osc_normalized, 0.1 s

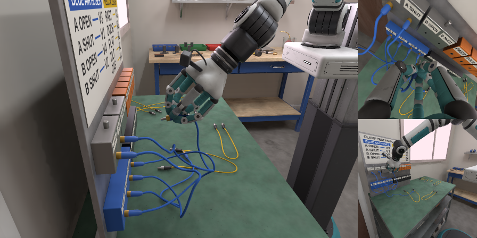R 652 507 289, 65 6 -75, -15 -97 -20, 3, tips 0 -8 143, 9 -3 143, 4 6 143, -4 13 145, -12 -8 144. Base. Camera 638 1001 520, 1 -90 -45, -100 -1 1

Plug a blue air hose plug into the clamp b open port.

[0.087, 0.043, -0.008, 0.000, 0.000, 0.000, 0.98, 0.000, 0.000, 0.000, 0.000, 0.000, 0.000, 0.000, 0.000, 0.000, 0.000, 0.000, 0.000, 0.000, 0.000, 0.000, 0.000, 0.000, 0.000]
